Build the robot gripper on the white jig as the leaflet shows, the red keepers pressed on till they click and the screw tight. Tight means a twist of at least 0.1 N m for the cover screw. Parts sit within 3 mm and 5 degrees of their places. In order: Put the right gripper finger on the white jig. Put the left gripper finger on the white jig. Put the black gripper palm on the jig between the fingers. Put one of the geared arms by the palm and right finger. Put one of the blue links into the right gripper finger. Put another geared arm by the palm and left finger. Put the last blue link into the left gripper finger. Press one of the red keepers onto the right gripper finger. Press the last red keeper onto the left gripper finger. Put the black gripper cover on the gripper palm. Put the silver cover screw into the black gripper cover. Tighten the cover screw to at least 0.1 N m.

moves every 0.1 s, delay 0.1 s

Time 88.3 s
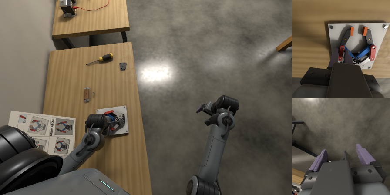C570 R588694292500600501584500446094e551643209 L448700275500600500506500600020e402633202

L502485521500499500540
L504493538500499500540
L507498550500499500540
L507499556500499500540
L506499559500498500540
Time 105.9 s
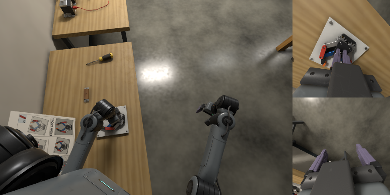C570 R587693292500600501585500447094e550643210 L455697288501600500544500410009e424640204

hold
hold
hold
hold
hold
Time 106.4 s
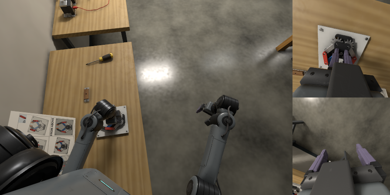C570 R588694292500600501584500446094e551643209 L456698288501600500515499401017e424641205

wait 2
L500500500500478500500
L500500500500455500500
L500500500500447500500
L500500500500447500500
L500500500500447500500
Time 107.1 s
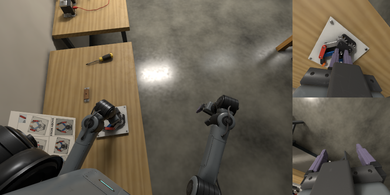C570 R588694292500600501584500446094e551643209 L456698289501600500564499423017e420641206

L500500500500447500500
L500500500500447500500
L500500500500447500500
L500500500500447500500
L500500500500447500500
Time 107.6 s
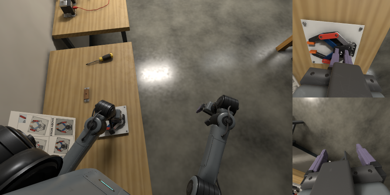C570 R588694292500600501584500446094e551643209 L456698289500600501599500514017e411640210

L500500500500447500500
L500500500500447500500
L500500500500447500500
L500500500500447500500
L500500500500446500500
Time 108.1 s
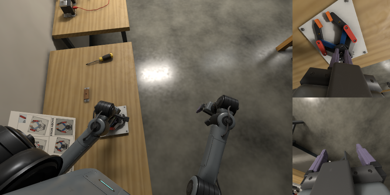C570 R588694292500600501584500446094e551643209 L456698289499600501541500591017e405641216

L500500500500446500500
L500500500500447500500
L500500500500447500500
L500500500500447500500e496501511
L500500500500451500483
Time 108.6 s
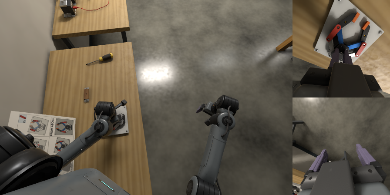C570 R588694292500600501584500446094e551643209 L456698289499600500443500582017e400641224

L501500500500470500500
L500500501500489500500
hold
hold
hold
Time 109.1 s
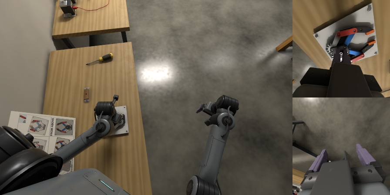C570 R588694292500600501584500446094e551643209 L456698289499600499411500546010e399642227

hold
hold
L500500499500525500500
L500500499500549500500
L500500499500557500500
L500500500500558500500
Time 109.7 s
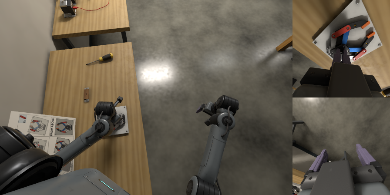C570 R588694292500600501584500446094e551643209 L456698289499600499426500568010e400641224

L500501500500558500500
L500501499500557500500
L500501499500557500500
L500501499500558500500
L500501499500558500500
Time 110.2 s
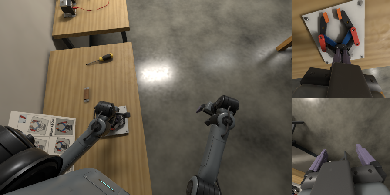C570 R588694292500600501584500446094e551643209 L456698289499600501537500593010e405641216

L500501499500557500500
L500501499500557500500
L499501499500558500500
L499501499500558500500
L499501499500557500500
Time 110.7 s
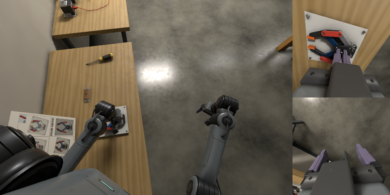C570 R588694292500600501584500446094e551643209 L456698288500600501600500509010e411640209

L499501499499557500500
L499501500499557501500
L499501500500558500500
L499501500500558500500
L499501500500557500500
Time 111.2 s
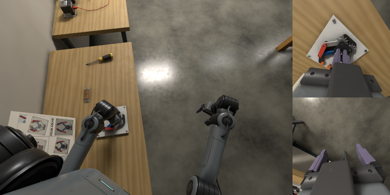C570 R588694292500600501584500446094e551643209 L456698288501600500553500415010e420640205

L499501500500553500514e507501500
L499501500500533501508
hold
L499500500500501500500
hold
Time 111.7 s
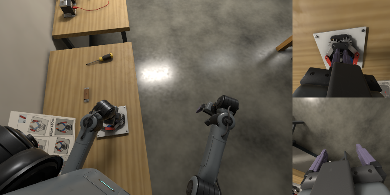C570 R588694292500600501584500446094e551643209 L456698288501600499482500402019e424641205

hold
hold
hold
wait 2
L501500500500478500500
L502500500500455500500
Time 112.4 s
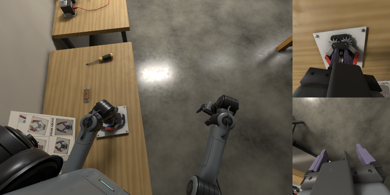C570 R588694292500600501584500446094e551643209 L456698288501600500483500401018e424641205

L501500500500447500500
L500500500500447500500
L500500500500447500500
L500500500500447500500
L500500500500447500500
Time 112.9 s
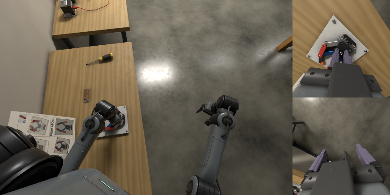C570 R588694292500600501584500446094e551643209 L456698288501600501570500428018e416640207

L500500500500447500500
L500500500500447500500
L500500500500447500500
L500500500500447500500
L500500500500447500500
